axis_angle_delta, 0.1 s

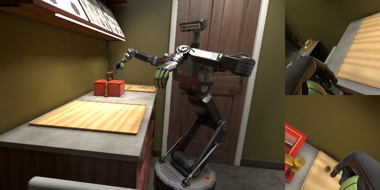R 406 -562 1024, 3 -2 -100, 76 -65 4, 23, tips 15 21 124, 15 74 126, 7 43 74, -10 40 66, -21 39 59. L 502 293 1048, 20 5 -98, -95 -23 -21, 24, tips 15 -27 124, 21 -66 125, 4 -67 126, -12 -66 122, -27 -69 109. Base. Camera 1006 1049 1196, -46 -86 -22, -89 46 4

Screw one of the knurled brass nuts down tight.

right position: 0.9 0.3 0.0; rotation: 0.03 0.02 1.00 7.2; gripper: 2.3; thumb: 0.0 -0.1 0.1; index: 0.0 0.0 0.0; middle: 0.0 0.0 0.0; ring: 0.0 0.0 0.0; little: 0.0 0.0 0.0
left position: 0.0 0.0 0.0; rotation: 0.18 0.98 0.05 0.1; gripper: 2.5; thumb: 0.0 0.0 0.0; index: 0.0 0.0 0.0; middle: 0.0 0.0 0.0; ring: 0.0 0.0 0.0; little: 0.0 0.0 0.0
base: 0.0 0.0 0.0
